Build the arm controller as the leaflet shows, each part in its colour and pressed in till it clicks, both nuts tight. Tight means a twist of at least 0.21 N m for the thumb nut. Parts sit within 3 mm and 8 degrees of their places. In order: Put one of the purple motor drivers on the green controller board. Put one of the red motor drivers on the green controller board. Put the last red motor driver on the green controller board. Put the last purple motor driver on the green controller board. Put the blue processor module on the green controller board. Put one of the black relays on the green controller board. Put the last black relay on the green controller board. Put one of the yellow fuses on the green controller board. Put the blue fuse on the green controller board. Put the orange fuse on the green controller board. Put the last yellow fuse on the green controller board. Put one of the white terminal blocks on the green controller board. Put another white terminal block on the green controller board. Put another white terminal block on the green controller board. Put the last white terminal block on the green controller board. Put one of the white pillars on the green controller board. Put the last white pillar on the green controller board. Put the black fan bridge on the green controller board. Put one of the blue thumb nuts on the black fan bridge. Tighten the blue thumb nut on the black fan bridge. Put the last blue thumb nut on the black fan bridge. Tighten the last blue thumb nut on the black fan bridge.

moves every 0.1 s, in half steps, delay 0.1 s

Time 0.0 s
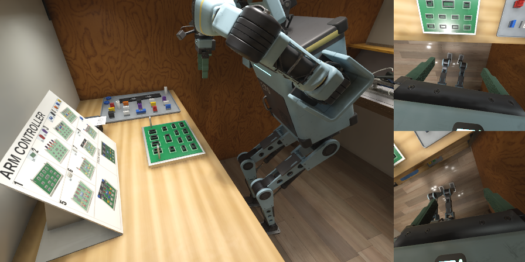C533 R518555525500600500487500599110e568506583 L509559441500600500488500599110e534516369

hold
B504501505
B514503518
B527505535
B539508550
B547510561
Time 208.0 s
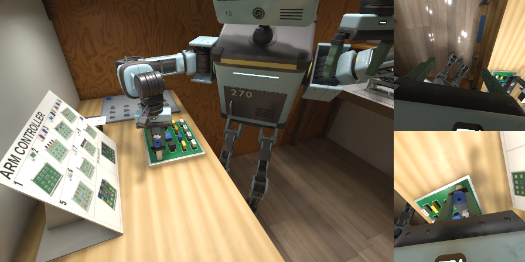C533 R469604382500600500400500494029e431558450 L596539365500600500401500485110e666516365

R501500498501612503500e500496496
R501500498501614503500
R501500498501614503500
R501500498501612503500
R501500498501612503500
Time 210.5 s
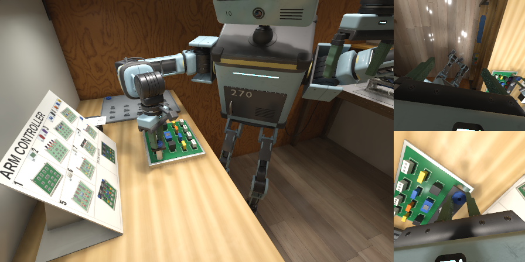C533 R469604382500600500453500412029e431559449 L596539365500600500401500485110e666516365

hold
hold
R501500498500500500511
hold
hold
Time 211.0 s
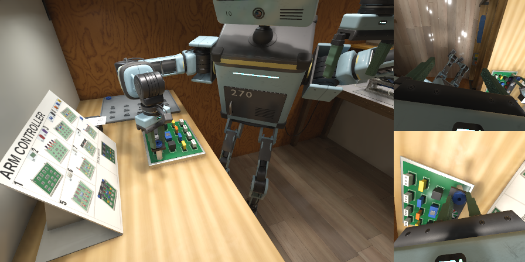C533 R469604382500600500441500419038e431559449 L596539365500600500401500485110e666516365

hold
R499500502500482500500
R499500502500438500500
R500500500500402500500e498496504
R500500500500390500500
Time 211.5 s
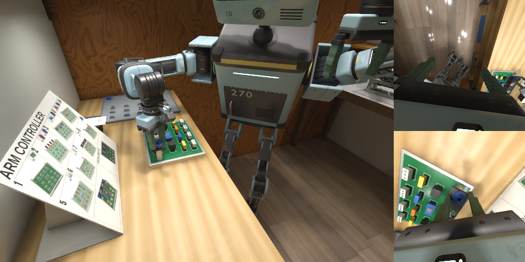C533 R469604382500600500459500409040e431559449 L596539365500600500401500485110e666516365

R500500500501388498500
R500500500501390498500
R500500500501388498500e500498500
R502500501500388500500
R500500500500388500500
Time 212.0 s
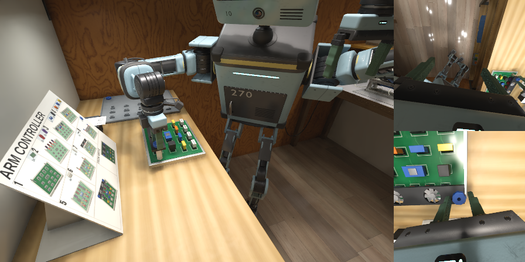C533 R469604382500600500559501419040e431559449 L596539365500600500401500485110e666516365

R500500500501388498500e498498504
R500500500501388498500
R500500500501390498500
R500500500501388498500
R500500500501388498500e498496504
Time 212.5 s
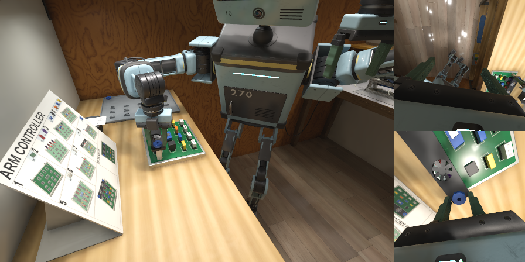C533 R469604382500600500599500512040e431559449 L596539365500600500401500485110e666516365

R500500500500388500500
R500500500500388500500
R500500500501386498500
R500500500501388498500e499498502
R500500500501390498500
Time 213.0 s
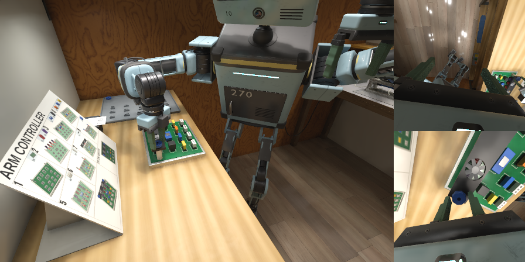C533 R469604382499600500537500593040e431559449 L596539365500600500401500485110e666516365

R500500500501388498500
R500500500501388498500e499498502
R500500500501390498500
R498500499500388500500
R500500500500388500500
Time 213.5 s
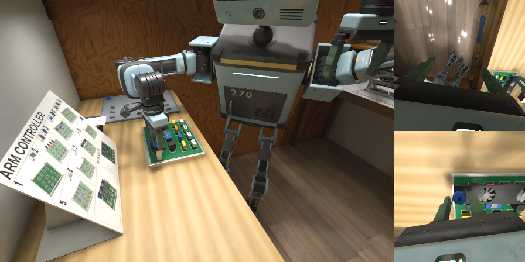C533 R469604383500600500438500578040e431558449 L596539365500600500401500485110e666516365

R500500500501388498500e499496502
R500500500501388498500
R500500500500406500480
R500500500500448500500
hold
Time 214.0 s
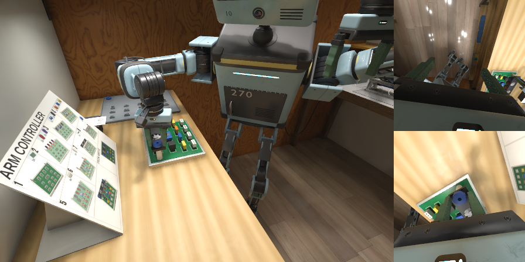C533 R469604382500600500401500490032e431558450 L596539365500600500401500485110e666516365

hold
R501500498500518500500
R501500498500562500500
R501500498499598502500e500498500
R501500498499610502500
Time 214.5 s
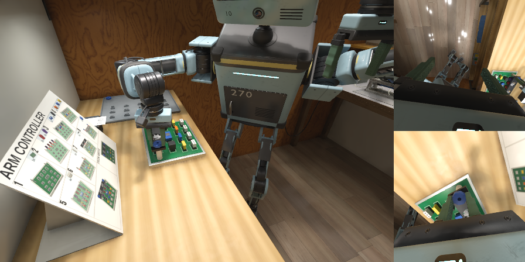C533 R469604383500600500400500503029e431559450 L596539365500600500401500485110e666516365

R501500498499612502500
R501500498499612502500e500496496
R501500498501614503500
R501500498501614503500
R501500498499612502500
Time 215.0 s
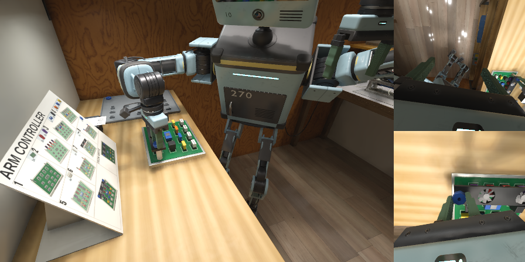C533 R469604383500600500453500588029e431558449 L596539365501600500401501485110e666517365

R501500498499612502500
R501500498499612502500e502494496
R501500498499614502500
R501500498499614502500
R500500500499612502500
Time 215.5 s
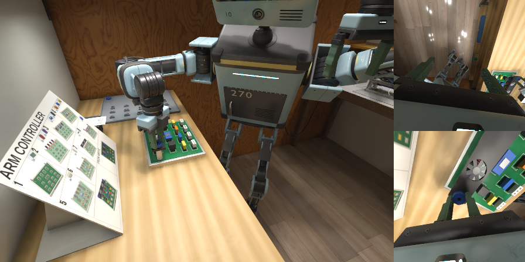C533 R469604382500600500554500584029e431558449 L596539365500600500401500485110e666516365

R500500500501612503500
R500500500501612503500e501496498
R501500498500612504500
R501500498500612504500
R500500500500612504500
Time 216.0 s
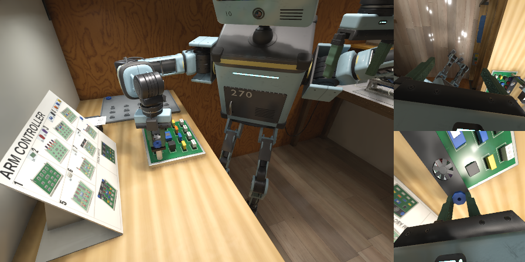C533 R469604382501600500600499494029e431559450 L596539365500600500401500485110e666516365

R500500500501612503500
R500500500501612503500e500498500
R503500499501612503500
R503500499501610503500
R503500499501612503500e501494494
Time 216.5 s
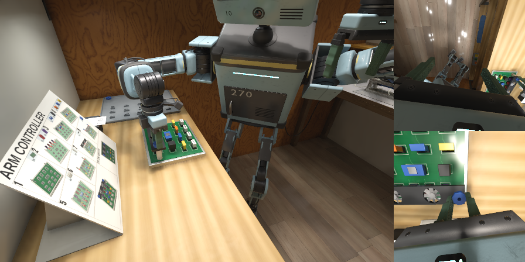C533 R469604382500600500543499410029e431559450 L596539365500600500401500485110e666516365

R503500499501612503500
R501500498500610500500
R501500498500594500500
R501500498500552500500
hold
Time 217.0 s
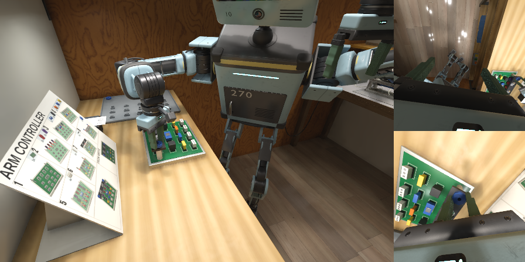C533 R469604383500600500447500415029e431559449 L596539365500600500401500485110e666516365

hold
R501500498500500500511
hold
hold
hold
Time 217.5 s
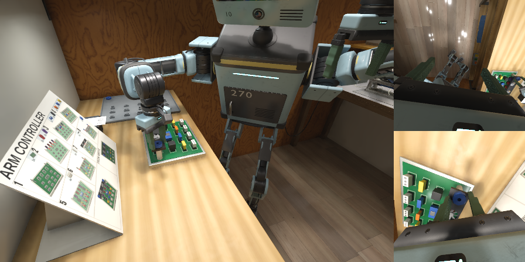C533 R469604382500600500441500419040e431559449 L596539365500600500401500485110e666516365

R500500500500496500500
R500500500500464500500
R500500500500424500500
R502500501500402500500
R502500501501396498500e499494502
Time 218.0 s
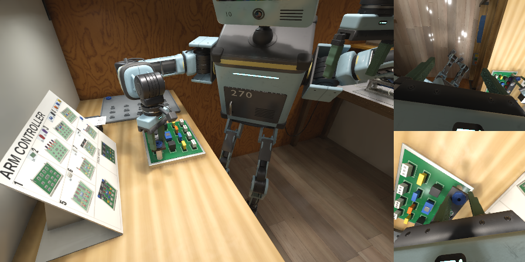C533 R469604382500600500466500406040e431560449 L596539365500600500401500485110e666516365

R499500502501396498500
R498500499500396500500
R500500500500396500500
R500500500501396498500
R500500500501396498500e499494502
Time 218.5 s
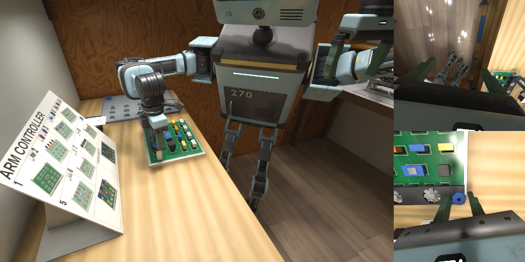C533 R469604382499600500560500420040e431559449 L596539365500600500401500485110e666516365

R500500500501396498500
R500498500500396500500
R500500500500396500500
R500500500501398498500
R500500500501396498500
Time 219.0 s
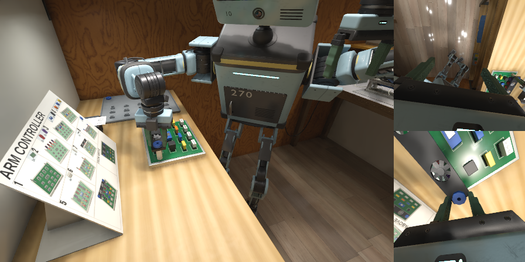C533 R469604382499600500600501506040e431559449 L596539365500600500401500485110e666516365

R500500500501396498500e499494502
R500500500501396498500
R500500500500396500500
R500502500500398500500
R500500500501398498500
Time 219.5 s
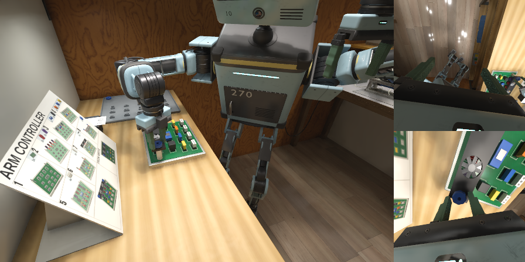C533 R469604382499600500550500586040e431559449 L596539365500600500401500485110e666516365

R500500500501400498480e498496504
R500500500501432498500
R500500500500472500500
hold
R498500499500502500500
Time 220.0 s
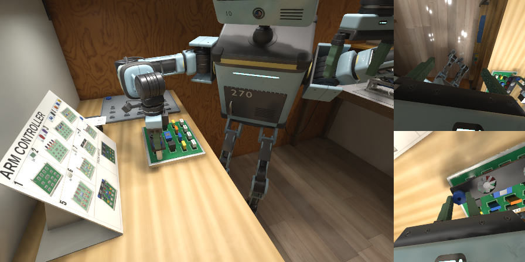C533 R469604383500600500483500599030e431558449 L596539365500600500401500485110e666516365

R498500499500536500500
R498500499500578500500
R498500499499600502500
R498500499499604502500e499498502
R500500500499604502500
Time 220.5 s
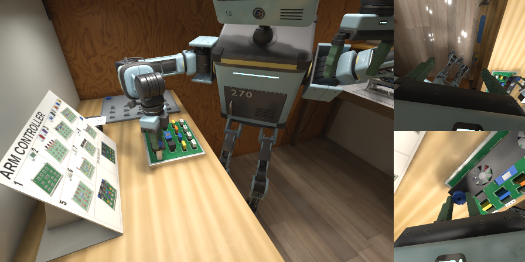C533 R469604382500600500530500595030e431559449 L596539365500600500401500485110e666516365

R500500500499604502500
R500500500499604502500
R500500500499604502500e499498502
R500500500501604503500
R500500500501604503500
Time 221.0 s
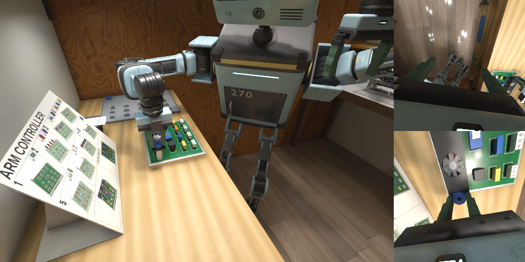C533 R469604382501600500596499528030e431559450 L596539365500600500401500485110e666516365

R502500501501604503500
R502500501501604503500e499498502
R502500501501604503500
R502500501499604502500
R502500501499604502500
